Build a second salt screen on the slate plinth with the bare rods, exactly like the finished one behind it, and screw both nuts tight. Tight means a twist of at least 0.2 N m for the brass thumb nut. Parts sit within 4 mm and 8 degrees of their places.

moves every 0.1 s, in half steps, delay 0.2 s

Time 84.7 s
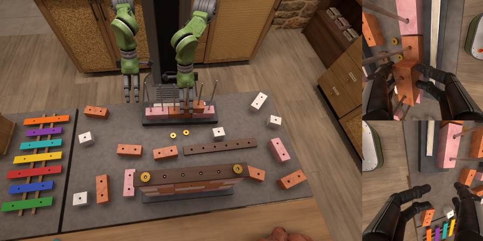C562 R453667381498595468510468406049t519509636i518573647m482574646r482509633e438630473 L510672371506595469498531595047t518493638i518431649m482432649r482493635e529628462

L502500501502500501500i500499499m500497498r500500499
Li500505502m500502501
hold
L499498502
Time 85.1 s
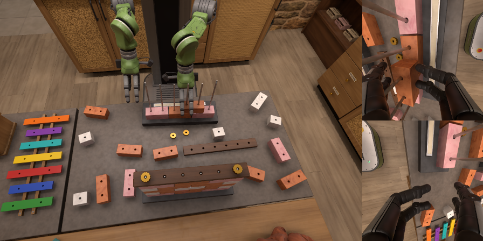C562 R453667381498595468510468406049t519509636i518573647m482574646r482509633e438630473 L511673371506595471498530595055t518493638i518422645m482423645r482493634e529628461

Li500502501
Lm500501500
L498498499
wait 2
L501498503
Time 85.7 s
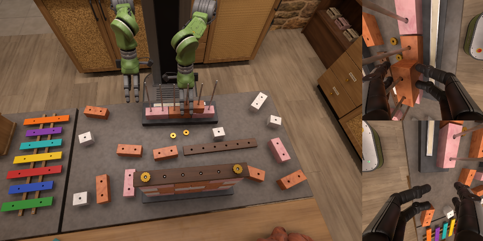C562 R453667381498595468510468406049t519509636i518573647m482574646r482509633e438630473 L510672371506595471498530595051t518493638i518426646m482426647r482493634e528628461

hold
L501492503
L501480503
L501466503
L503454504
